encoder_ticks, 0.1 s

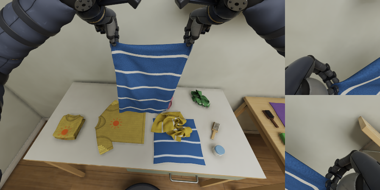R joints 93 43 -59 115 59 -100 60, 545 -164 604, 21 0 -98, 98 0 21, 0, tips 18 44 122, 23 58 125, 5 55 124, -10 43 56, -22 42 51. L joints 94 32 -61 112 55 -103 65, 548 99 603, 21 0 -98, -98 0 -21, 0, tips 16 -44 121, 23 -59 125, 6 -58 124, -10 -43 56, -22 -42 51. Torso joints 934. Base. Head 0 49. Camera 128 -1 803, 66 0 -75, 0 -100 0
3104,2533,1381,3355,2716,914,2731,0,18,44,122,23,58,125,5,55,124,-10,43,56,-22,42,51,3115,2411,1358,3318,2673,871,2790,0,16,-44,121,23,-59,125,6,-58,124,-10,-43,56,-22,-42,51,934,0,0,2048,2048,2602

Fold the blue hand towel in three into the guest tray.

3105,2531,1380,3354,2716,913,2732,0,18,60,115,21,46,120,5,46,119,-10,43,56,-21,41,52,3114,2413,1359,3318,2673,872,2789,0,18,-61,114,21,-49,121,6,-49,120,-10,-43,56,-21,-41,52,934,0,0,2061,2048,2602
